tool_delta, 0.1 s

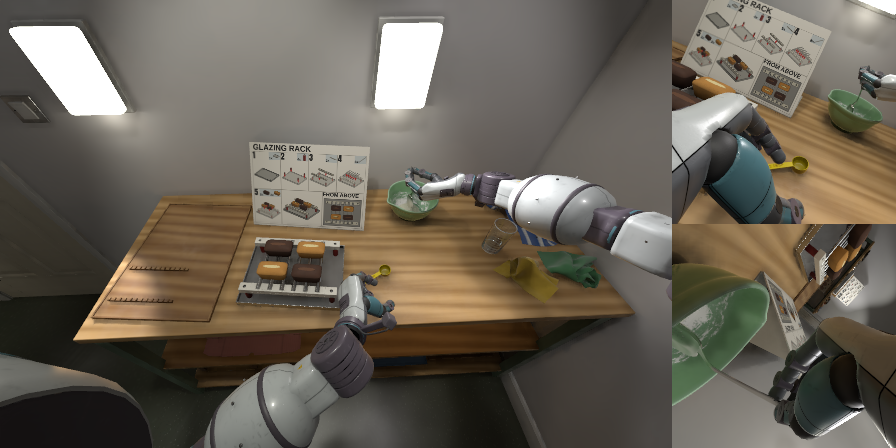R 268 528 729, -42 4 91, -87 28 -41, 0, tips 19 49 152, 33 65 153, 8 66 154. L 113 604 321, 67 64 38, 49 0 -87, 30, tips 21 -23 153, 22 -93 154, 9 -54 93. Base. Camera 726, 0 73 68, 100 0 0

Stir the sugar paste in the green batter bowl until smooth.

R495514489500500500500t507531487i496485493m499481489 L500500500500500500499t500500500i500501500m500500499 B500500500
